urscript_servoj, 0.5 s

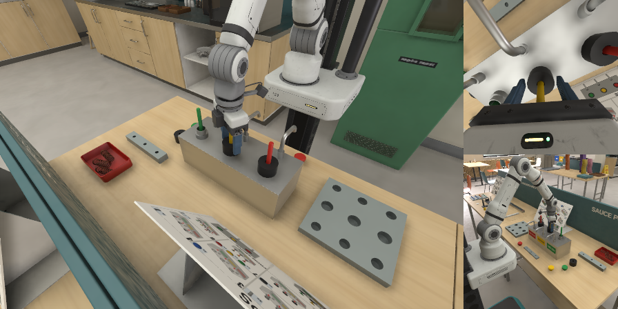R joints -3 31 111 0 38 -152, 555 29 161, -1 0 -100, 42 91 0, 64. Torso joints 580. Base. Camera 903 322 556, -55 -46 -70, -63 78 -2
servoj([-0.0592, 0.5456, 1.9332, -0.0014, 0.6692, -2.6489])
rq_move(107)
set_torso([0.580])
set_base([0.000, 0.000, 0.0000])

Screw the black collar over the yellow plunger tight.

servoj([-0.0589, 0.5422, 1.9387, 0.0004, 0.6586, -2.6826])
rq_move(200)
